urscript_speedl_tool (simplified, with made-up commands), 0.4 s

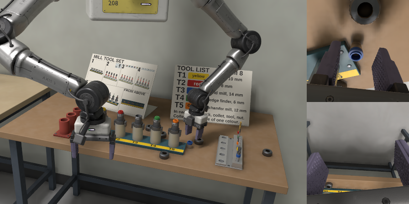R -143 496 805, 0 100 -1, -100 0 -2, 94. L 223 670 1287, 0 100 0, 71 0 -70, 47. Base. Camera 736, 2 38 93, 100 -6 0

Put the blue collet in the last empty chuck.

right: speedl(in_tool([0.000, 0.000, 0.000, 0.00, 0.00, 0.00]), a=5)
right: rq_move(0)
left: speedl(in_tool([-0.034, 0.001, 0.015, 0.00, 0.00, 0.00]), a=5)
left: rq_move(128)
set_base([0.000, 0.000, 0.000])
